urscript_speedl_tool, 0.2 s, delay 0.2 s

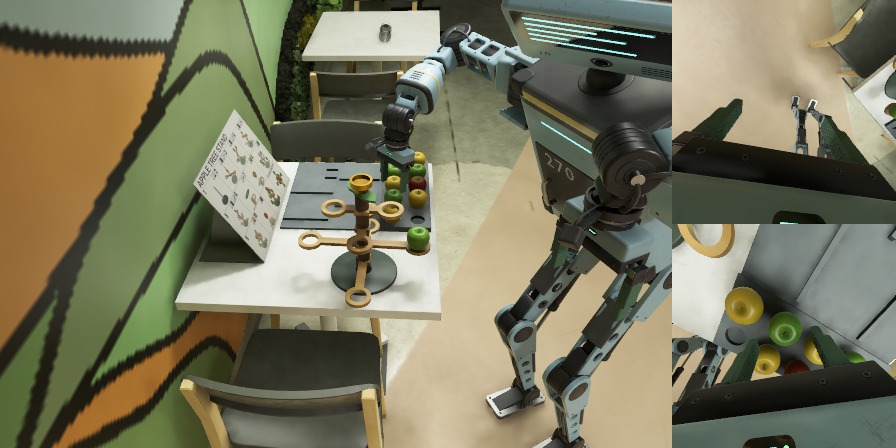R 122 921 1369, -6 100 -5, -61 0 79, 72. L 332 572 569, 0 100 0, -39 0 92, 110. Base. Camera 1749, -3 61 79, 100 5 0

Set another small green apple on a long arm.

speedl(in_tool([0.000, 0.001, 0.002, 0.01, 0.00, -0.01]), a=5) # right
rq_move(87) # right
speedl(in_tool([0.000, 0.000, 0.000, 0.00, 0.00, 0.00]), a=5) # left
rq_move(0) # left
set_base([0.000, 0.000, 0.00])
